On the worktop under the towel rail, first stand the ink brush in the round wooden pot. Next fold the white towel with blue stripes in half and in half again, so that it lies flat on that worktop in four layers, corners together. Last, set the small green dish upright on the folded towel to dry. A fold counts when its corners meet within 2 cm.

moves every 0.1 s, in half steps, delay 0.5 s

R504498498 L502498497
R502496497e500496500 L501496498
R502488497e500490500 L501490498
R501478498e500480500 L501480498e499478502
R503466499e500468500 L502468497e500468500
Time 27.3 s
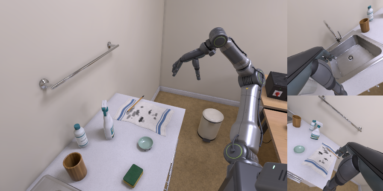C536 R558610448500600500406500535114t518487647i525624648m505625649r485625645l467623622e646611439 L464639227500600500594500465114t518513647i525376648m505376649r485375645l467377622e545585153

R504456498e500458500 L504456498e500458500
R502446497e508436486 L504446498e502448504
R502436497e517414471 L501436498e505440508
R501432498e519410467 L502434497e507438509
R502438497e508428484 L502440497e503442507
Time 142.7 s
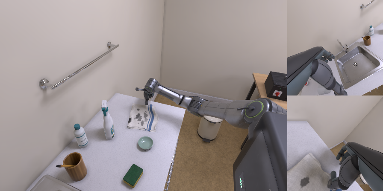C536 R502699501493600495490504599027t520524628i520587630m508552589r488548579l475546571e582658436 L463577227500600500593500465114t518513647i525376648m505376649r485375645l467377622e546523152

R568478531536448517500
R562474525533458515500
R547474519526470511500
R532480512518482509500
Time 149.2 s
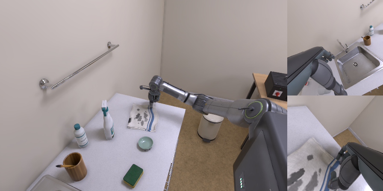C536 R510698485494595469501531595027t520524628i520587630m508552589r488548579l475546571e590657439 L463577227500600500594500465114t518513647i525376648m505376649r485375645l467377622e546522152

R516480496529508499500
R514484492522506499500
R507490492
hold
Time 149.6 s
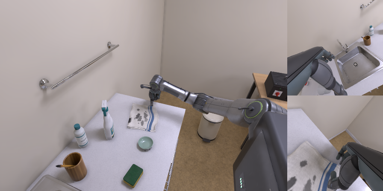C536 R512697491494597476503524597027t520524628i520587630m508552589r488548579l475546571e590655440 L463577227500600500594500465114t518513647i525376648m505376649r485375645l467377622e546522152

hold
R503498499500502500500
hold
hold
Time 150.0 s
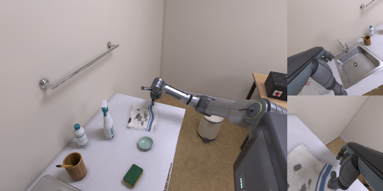C536 R514694491494600492507508599027t520524628i520587630m508552589r488548579l475546571e594659438 L464577227500600500594500465114t518513647i525376648m505376649r485375645l467377622e546522152

R498502496
R490508494
R483518490503500499500
R477526488504502500500
R477530488504502500500
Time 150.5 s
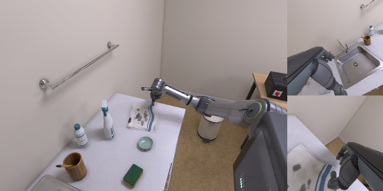C536 R514694491494600493508507599027t520524628i520587630m508552589r488548579l475546571e594660438 L463577227500600500594500465114t518513647i525376648m505376649r485375645l467377622e546522153

R480530490
R488528493503502499500
R496526495
R499522497
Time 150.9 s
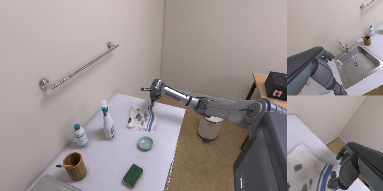C536 R513696491494600494509507599027t520524628i520587630m508552589r488548579l475546571e592661436 L464577227500600500594500465114t518513647i525376648m505376649r485375645l467377622e546522153

R503520499
R503514499
R501510498
hold
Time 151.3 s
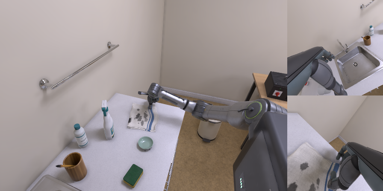C536 R509702489494600496510505599027t520524628i520587630m508552589r488548579l475546571e588665432 L463577227500600500594500465114t518513647i525376648m505376649r485375645l467377622e546522153

R502504497
hold
Ri500501501
hold
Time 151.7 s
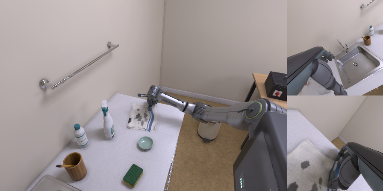C536 R509705489494600496510504599027t520524628i520587629m508552589r488548579l475546571e588667431 L463577227500600500594500465114t518513647i525376648m505376649r485375645l467377622e546522152

Rt500502500i500499501
Rt500505500i500496501
hold
Rt500504500i500495501
Rt501503500i501496501
Ri501495501
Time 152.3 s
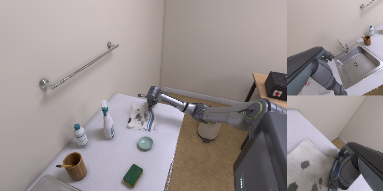C536 R509706489494600497510504599027t520524628i520587629m508552589r488548579l475546571e588667431 L463577227500600500594500465114t518513647i525376648m505376649r485375645l467377622e546522153

Rt500502500i500495501
Rt500502500i500495500
Rt500503500i500495500
Rt500503500i500495500
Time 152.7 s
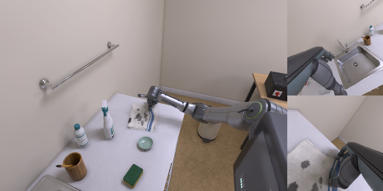C536 R509706489494600497510504599020t520529628i520583629m508552589r488548579l475546571e588667431 L463577227500600500594500465114t518513647i525376648m505376649r485375645l467377622e546522153

Rt500504500i500496501
Ri500496500
Rt501504500i501495500
Ri501495500
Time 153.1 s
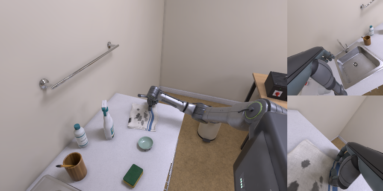C536 R509706489494600497510504599015t520531628i521577629m508552589r488548579l475546571e588667431 L463577227500600500594500465114t518513647i525376648m505376649r485375645l467377622e546522153

Rt500504500i500495500
Ri500495500
Rt500504500i500495500
Rt501504500i501495500
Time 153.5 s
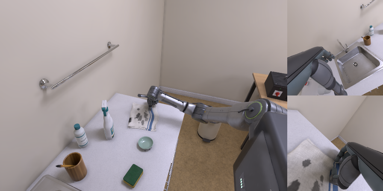C536 R509706489494600497510504599009t520535628i521573630m508552589r488548579l475546571e588667431 L463577227500600500594500465114t518513647i525376648m505376649r485375645l467377622e546522153

Rt501504500i501495500
Rt501504500i501494500
Rt500505500i500494499
Rt500505500i500494499
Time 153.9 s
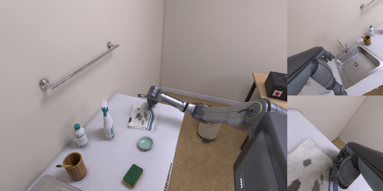C536 R509706489494600497510504599003t520538628i522569630m508552589r488548579l475546571e588667431 L463577227500600500594500465114t518513647i525376648m505376649r485375645l467377622e546522153

Rt500505500i501495498
Rt501502499i501497498
R503504499t501505497i501494496m500500497r500501497l500501498
Rt502509495i502490494m500500496r500500496l501500497
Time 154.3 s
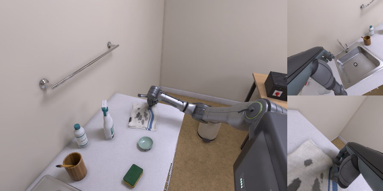C536 R509706489494600497510504599000t521542628i523564631m508552589r488548579l475546571e588667431 L464577227500600500594500465114t518513647i525376648m505376649r485375645l467377622e546522153

Rl501501497
Rt501509496m500500496r500500497l501501497
Rm500500496r500500497l501501497
Rm500500496r500500497l500500497
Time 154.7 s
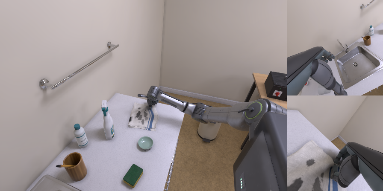C536 R509706489494600496510504599000t520544628i523562630m508552589r488548579l475546571e588667431 L463577226500600500594500465114t518513647i525376648m505376649r485375645l467377622e546522153

Rm500500496r500501497l500500497
Rm500500496r500501497l500500497
Rm500500496r500501497
R502496497r499501497l500501498
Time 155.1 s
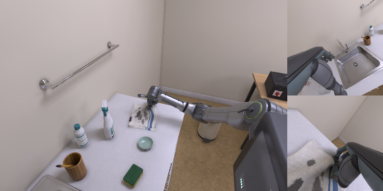C536 R509706489494600496510504599000t521544627i526561630m508552583r488548574l475548567e588667431 L463577227500600500594500465114t518513647i525376648m505376649r485375645l467377622e546522153

R501486494503500499500m500501498
R502470489507500500500r499501498l500501499
R501454487512500500500m500502498r500502498l500501499
R502442480514498499500
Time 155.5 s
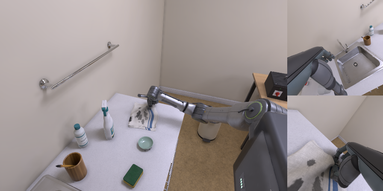C536 R509706489494600496510504599000t521544627i527561630m508552578r489549570l475548563e588667431 L463577227500600500594500465114t518513647i525376648m505376649r485375645l467377622e546522153

R502438478516498500500
R500446477513500501500
R500460481509500501500
R500476488
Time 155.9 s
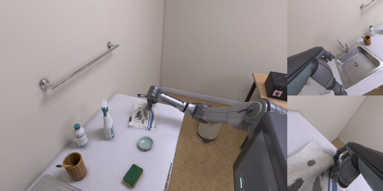C536 R509703488494600499510502599000t521544627i527561630m508553576r488550568l474549561e588667431 L463577227500600500594500465114t518513647i525376648m505376649r485375645l467377622e546522153

hold
hold
hold
hold
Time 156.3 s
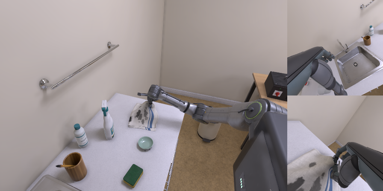C536 R509693485494599508510493599000t521544627i527561630m508554574r488551567l474550560e589668430 L464577227500600500594500465114t518513647i525376648m505376649r485375645l467377622e546522153

R502504504493500500500
R501512510484498500500
R501526517469498500500
R502536520459498503500
R504538521454498503500
